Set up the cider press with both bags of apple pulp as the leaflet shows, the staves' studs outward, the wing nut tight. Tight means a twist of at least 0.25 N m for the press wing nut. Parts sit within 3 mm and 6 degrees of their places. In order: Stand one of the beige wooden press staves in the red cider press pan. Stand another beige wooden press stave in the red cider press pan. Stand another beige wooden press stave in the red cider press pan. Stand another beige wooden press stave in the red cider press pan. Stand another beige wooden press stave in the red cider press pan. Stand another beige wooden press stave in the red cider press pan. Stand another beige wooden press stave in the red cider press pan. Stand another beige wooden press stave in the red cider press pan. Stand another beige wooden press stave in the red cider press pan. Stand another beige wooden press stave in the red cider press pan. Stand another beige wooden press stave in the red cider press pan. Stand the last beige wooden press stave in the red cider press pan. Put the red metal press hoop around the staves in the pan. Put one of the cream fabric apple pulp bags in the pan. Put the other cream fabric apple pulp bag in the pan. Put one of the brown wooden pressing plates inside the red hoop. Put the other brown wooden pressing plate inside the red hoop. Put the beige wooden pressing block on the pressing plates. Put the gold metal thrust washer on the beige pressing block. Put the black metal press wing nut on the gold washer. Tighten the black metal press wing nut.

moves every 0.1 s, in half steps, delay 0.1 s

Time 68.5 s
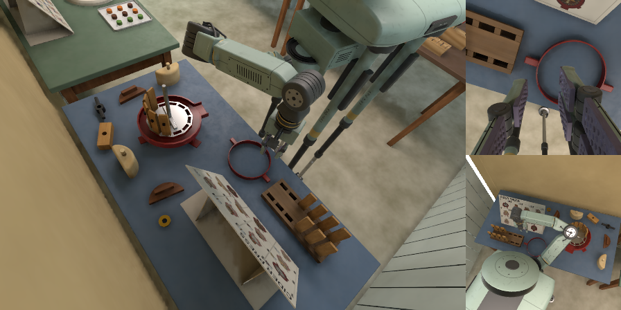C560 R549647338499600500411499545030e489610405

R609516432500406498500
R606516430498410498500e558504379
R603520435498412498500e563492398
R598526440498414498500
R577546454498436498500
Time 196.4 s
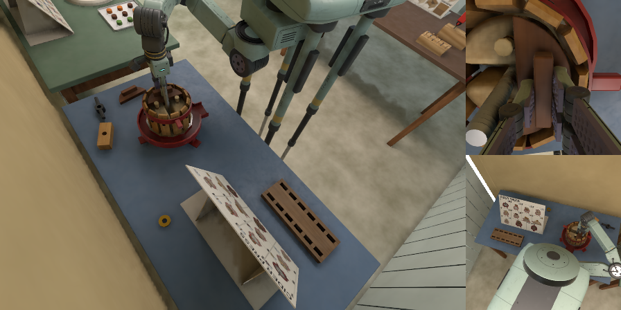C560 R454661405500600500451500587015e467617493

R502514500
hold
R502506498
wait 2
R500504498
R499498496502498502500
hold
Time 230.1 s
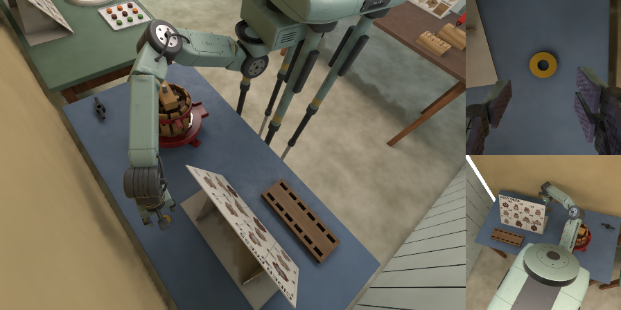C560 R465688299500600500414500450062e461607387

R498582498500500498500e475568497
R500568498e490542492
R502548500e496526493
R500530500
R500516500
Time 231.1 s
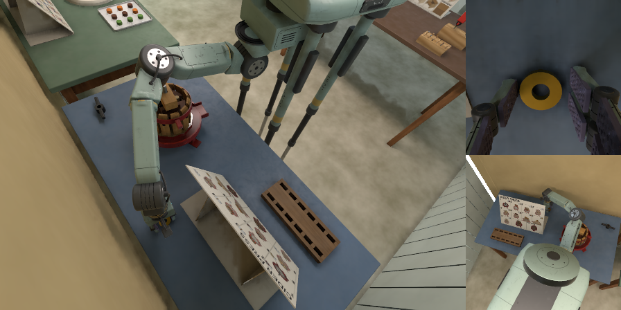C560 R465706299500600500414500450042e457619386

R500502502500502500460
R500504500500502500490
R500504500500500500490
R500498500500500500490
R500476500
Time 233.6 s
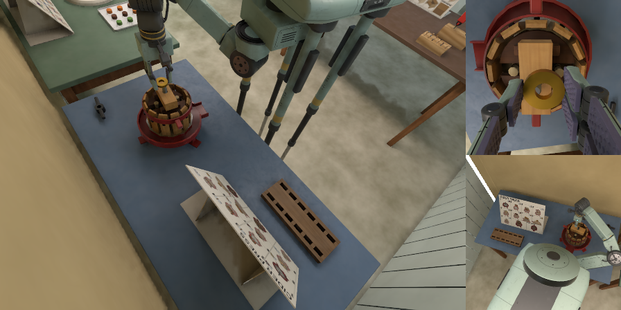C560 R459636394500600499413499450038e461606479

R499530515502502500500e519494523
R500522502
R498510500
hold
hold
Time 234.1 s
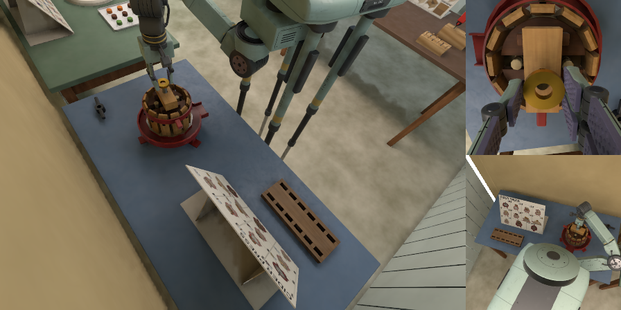C560 R458641396500600500413500451038e463606483

hold
R500502500
R500506500
R500508500
R502510500
R502510502
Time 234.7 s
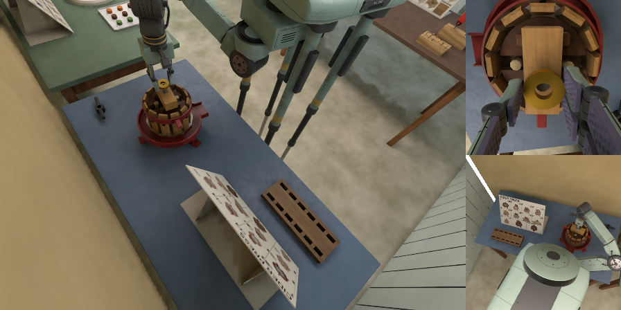C560 R459643396500600500413500451038e463607483

R500510502
R500510500
R500512500
R500512500
R500510502
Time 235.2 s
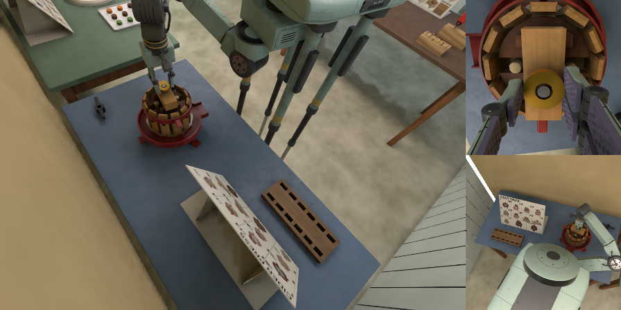C560 R459646396500600500413500451038e463608484

R500510502
R500512502
R500512502
R500512502
R500512502
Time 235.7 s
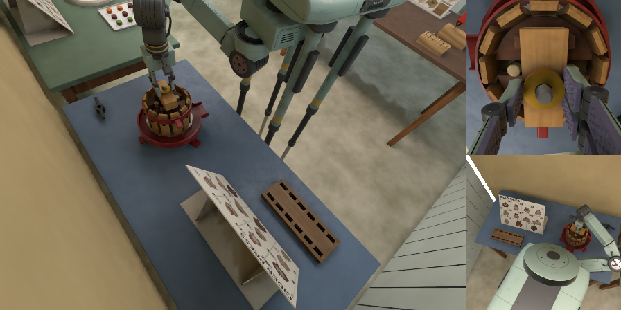C560 R459649397500600500413500451038e462610484

R498510502500500500500
hold
R500500500
hold
hold
hold
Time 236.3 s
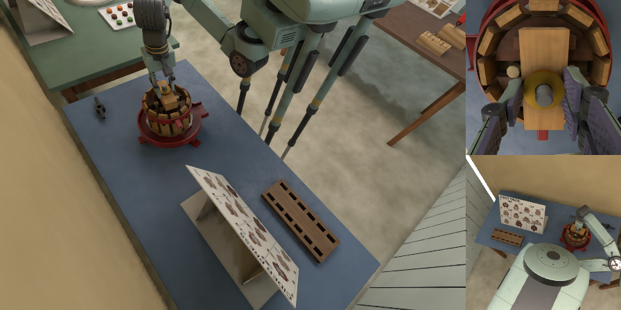C560 R459649397500600500413500451038e462610484

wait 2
R498498502500500500514
R498498502500500500512
hold
R500500500
hold
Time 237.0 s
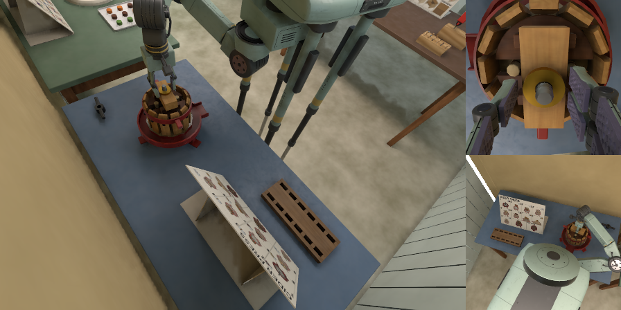C560 R459649397500600500413500451050e463610485

hold
R500494500
R498470500
R492446502500500500508
R473436507
R447446510
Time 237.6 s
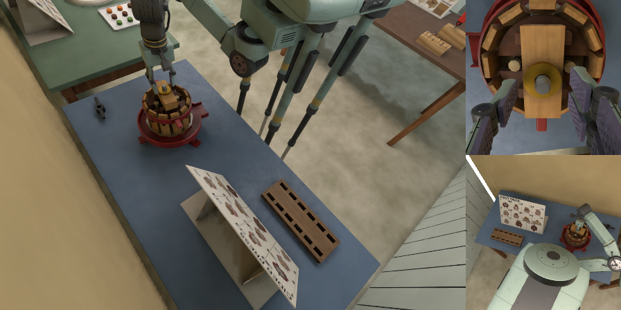C560 R457641397500600500413500451054e463607483

R420484516e495504497
R400522520e505498505
R389546526e502508508
R389556528500498502500e488528502
R389562526
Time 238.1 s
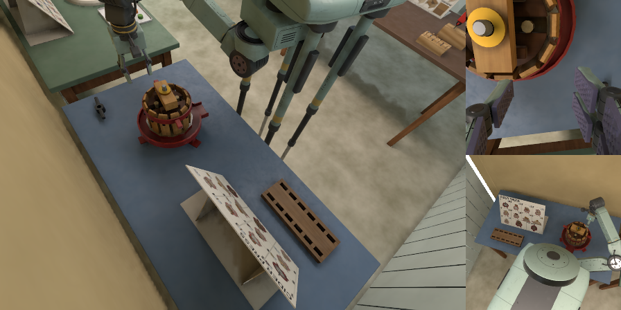C560 R433642403501600500413501451058e462609483

R391564526
R389566526
R387568524e484512481
R392572523e483508477
R398574522
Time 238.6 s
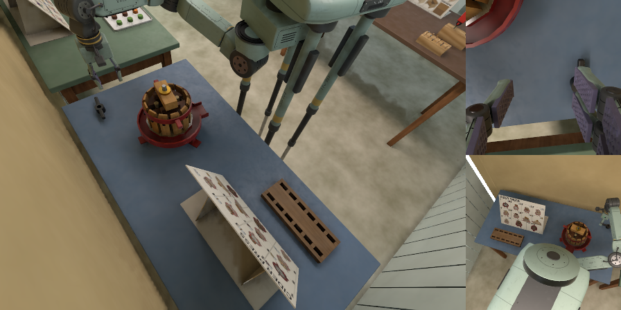C560 R402660410501600500413501450058e456617479

R406588521
R422598515
R447598512
R469588508
R489564504
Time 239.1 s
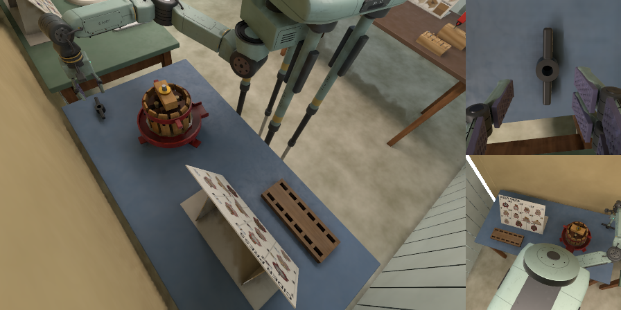C560 R383682414501600500413501450058e451627473

R498540502
R500520502
R500510500
R500504500
hold
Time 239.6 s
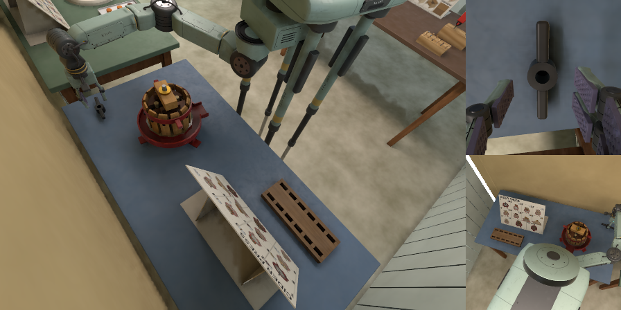C560 R381692415500600500413500450058e450632474

hold
R500504500
R500518500
R500534498
R500544498
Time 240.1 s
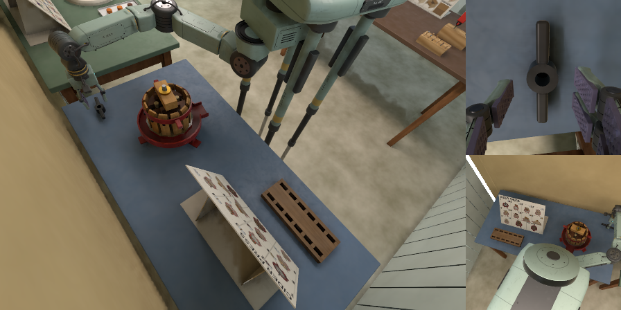C560 R381696415500600500413500450058e450634474

R498546500
R498534500
R500520500
R500512500
R500508502500500500460
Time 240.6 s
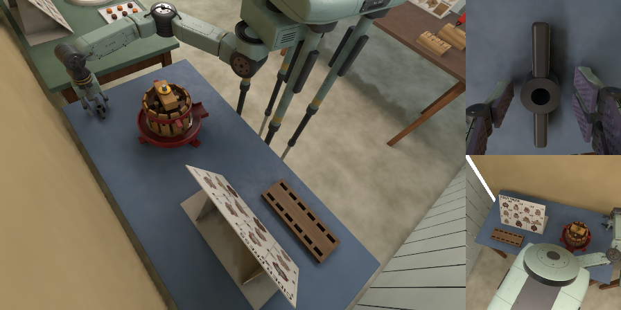C560 R381704415500600500413500450058e450638474

R500504502500500500460
R500500502500500500460
R500500500500500500460
R500500500500500500460
R500500498500500500464
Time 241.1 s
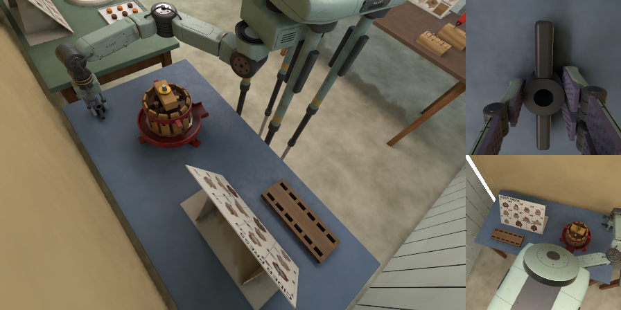C560 R381705415500600500413500450034e450638474

hold
hold
R500496500
R500472500
R500438500
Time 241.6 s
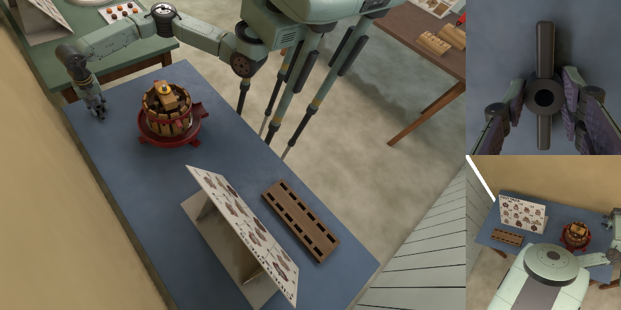C560 R381703415500600500413500450034e450637474

R508404498
R515382495500498500500
R533376489500494500500
R550380486500490498500
R572394484502488498500
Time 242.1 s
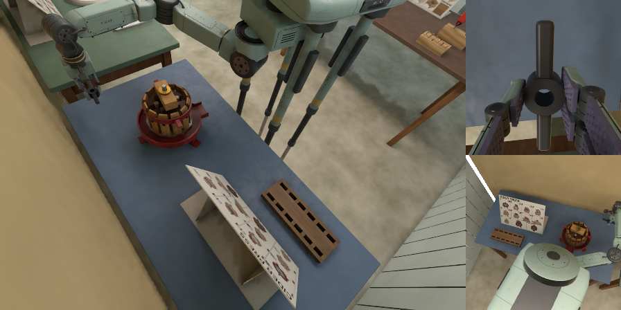C560 R388673413499600500415499447034e453622476

R588410481502486498500
R603424476500484500500
R613434472500482498500
R615442471500480498500
R613442472500480498500
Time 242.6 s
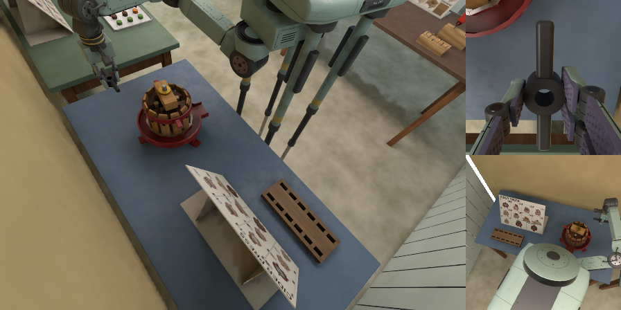C560 R416653406499600500425499434034e461611482

R619440472500480498500
R615444475499482496500
R613448476499482496500
R608452477502482498500
R594466479502484498500
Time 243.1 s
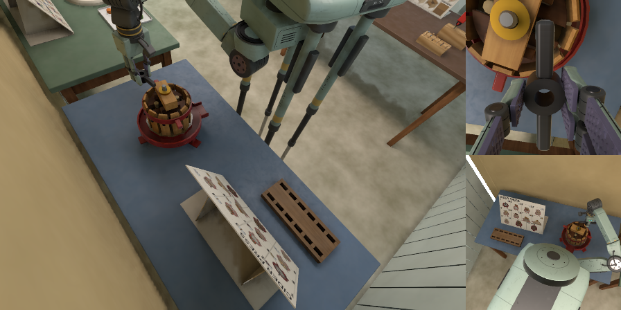C560 R447638399499600500438500422034e466602484

R578484481500486498500
R546504487
R519518494
R504516499
R500508502500498498500
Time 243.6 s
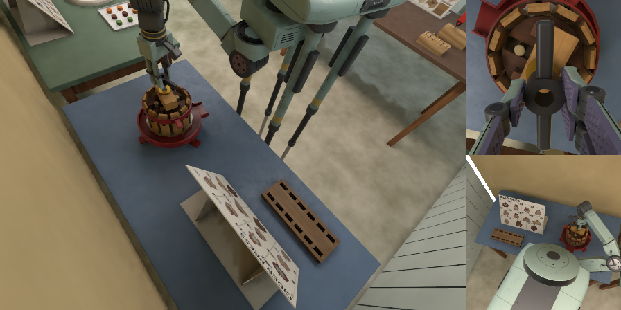C560 R458639396500600500443500418034e466601483

R500502500
R500500500500500500500
hold
hold
R500500500
R500506500
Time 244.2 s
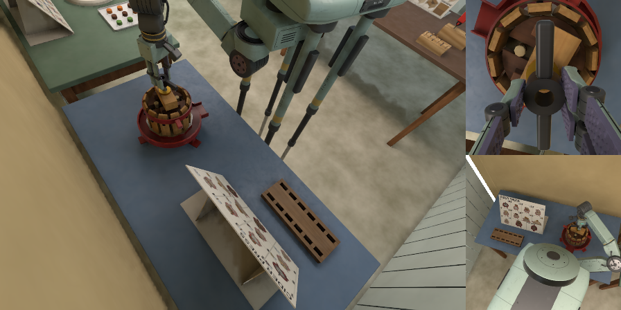C560 R458639397500600500443500418034e466602483

R500508500
R502508500
R502510500
R502510500
R500510500
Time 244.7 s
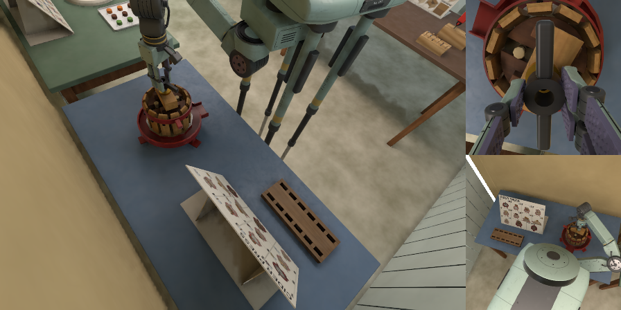C560 R459642397500600500443500418034e466603484

R500508498
R500498500
hold
hold
R500496498
hold
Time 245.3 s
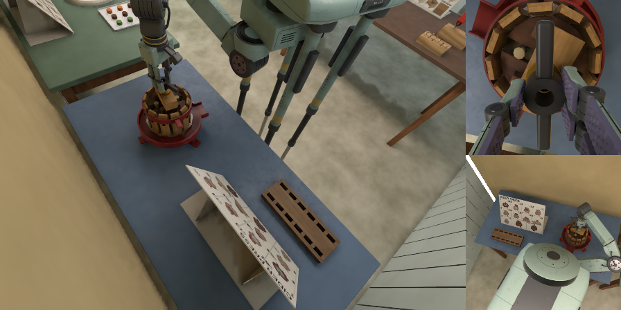C560 R459642397500600500443500418034e466603484

hold
R500498498498546500500
R500498498498592500500e519472504
R500500498500610500500e504492501
R500500498500610502500e498502498
R499500496500610502500e502496498
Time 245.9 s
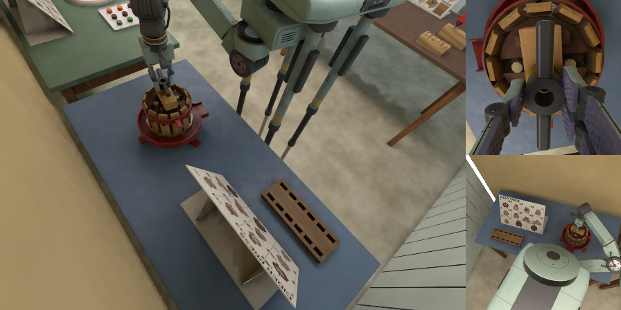C560 R459643397500600500402500478034e468600484

R499500496500610502500e500498498
R499500496498610502500e498502500
R499498496498612502500e498502500
R499498496498612502500e500500498
R499498496500608502500e504494499
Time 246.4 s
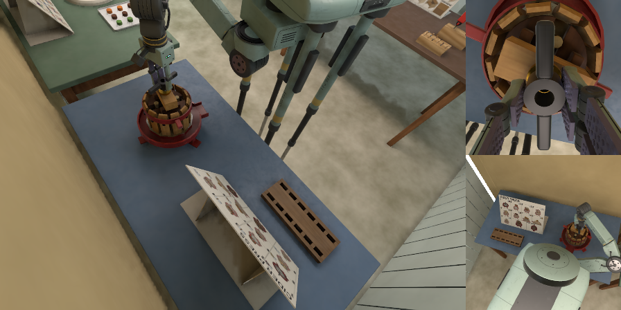C560 R459643396500600500433500574034e468600484

R499498496500608502500e500496498
R500498498500610502500e498500498
R500500498500608502500e498500498
R500500498500610502500e500498498
R500500498500610500500e504494497
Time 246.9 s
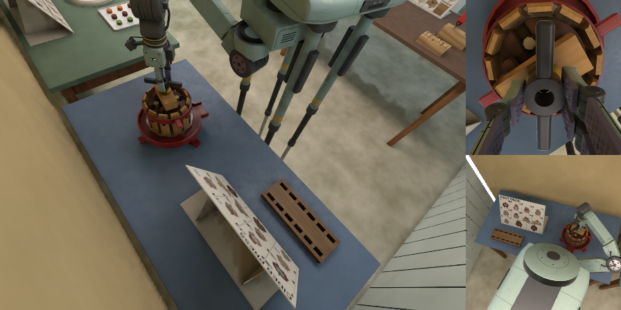C560 R458643396500600501529500596034e468600484

R500500498500608500500e504492499
R500500498500610500500e500498500
R500500498500600500500e510486500
R500500498500562500500
R500498498500522500500
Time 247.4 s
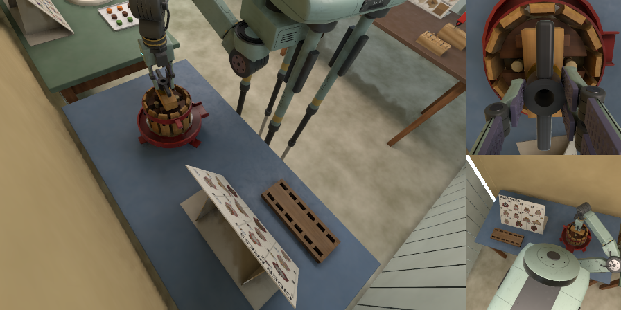C560 R458643396500600501592500539034e470597484

hold
hold
R500498500
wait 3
R500500500500500500516
hold
hold
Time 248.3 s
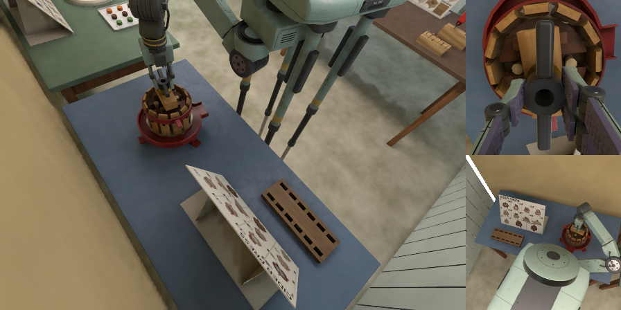C560 R458643396500600501593500537039e470596484

hold
hold
hold
R502500500500500500540
R504502501500500500540
R506504501500500500540
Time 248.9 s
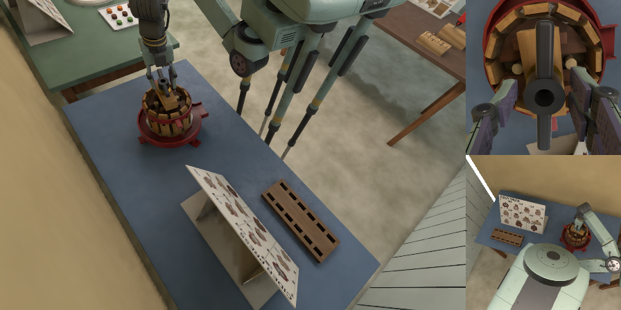C560 R459643396500600501593500537054e471596484

R507504503498500500540
R507504505498500500540
R505504507500500500540
R506504509
R503506516
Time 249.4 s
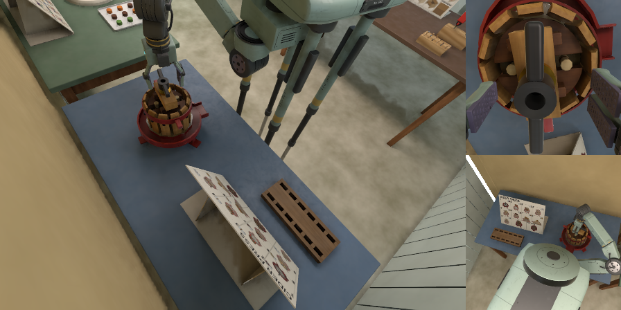C560 R460644398500600500593500537096e472597486

R503506526
R507506537
R514506550500496500500
R524504559500486500500
R536502560502478498500e528542549
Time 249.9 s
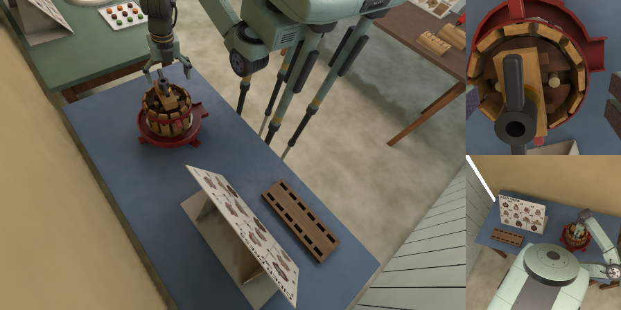C560 R463646408500600500592500540114e478603497

R554502548502472498500e524540540
R567502528502470500500e515526524
R567500497502470500500
R553502467502468498500
R530502443502468498500
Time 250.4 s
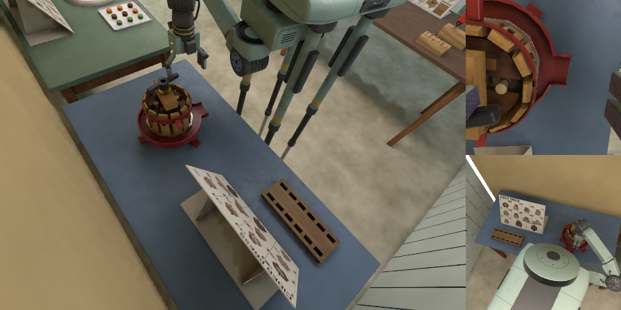C560 R478646414499600500578500563114e479608500

R501502435500470498500
R468502439500468500500
R440502453500468500500e446516452
R417502472498468500500
R408502498498470500500
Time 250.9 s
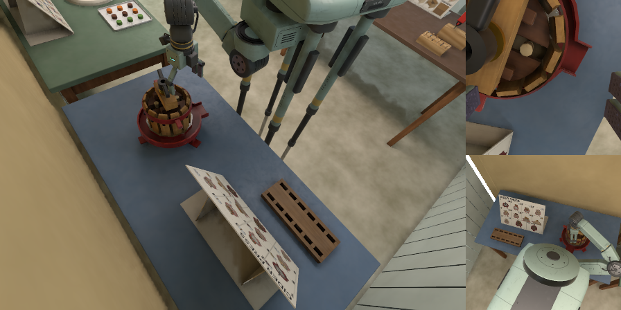C560 R471647399500600501555499584113e465608486

R412502528498470500500e508520521
R423502554500470502500e535504544
R446500576500470502500e555500561
R476500584500470502500e570494568
R506498580500470502500e574498565
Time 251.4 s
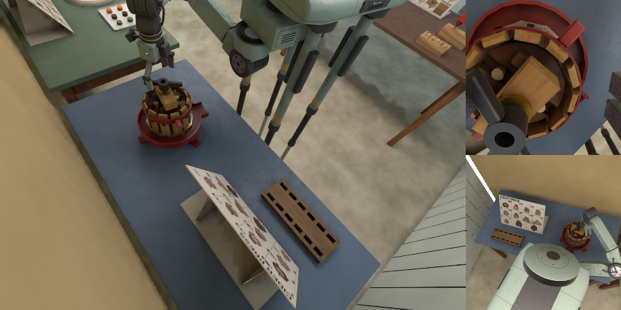C560 R452647411501600500528500596114e474611498

R532498567500470502500e574494555
R550500537500470500500e556494538
R558502505500470500500
R556502475502468500500
R541502451502468500500
